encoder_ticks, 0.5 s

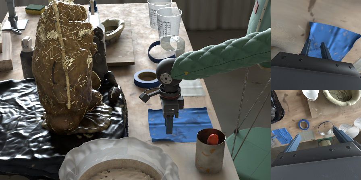R joints 113 20 -87 95 113 -98 77, 703 81 351, 0 0 -100, 0 -100 0, 110. L joints -17 113 -1 114 105 -64 23, 607 590 38, 0 -2 -100, 0 -100 2, 34. Torso joints 519. Camera 760 1794 911, -3 -86 -52, -100 5 -1
3339,2278,1053,3125,3331,929,2920,110,1852,3339,2038,3341,3242,1324,2314,34,519

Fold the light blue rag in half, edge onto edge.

3340,2279,1054,3128,3331,929,2922,110,1802,3339,2067,3285,3252,1332,2272,34,519
